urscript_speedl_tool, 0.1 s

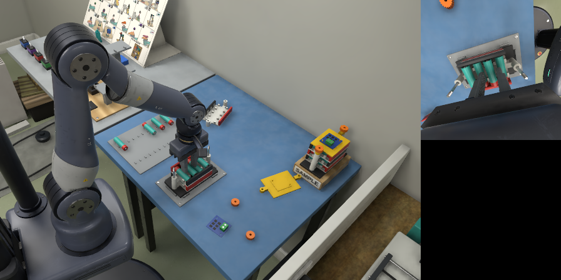R -30 810 716, 0 100 0, -73 0 -69, 27. Base. Camera 878, 3 70 72, 100 -4 0

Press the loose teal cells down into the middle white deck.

speedl(in_tool([-0.002, -0.058, -0.031, 0.00, 0.00, 0.00]), a=5)
rq_move(163)
set_base([0.000, 0.000, 0.00])
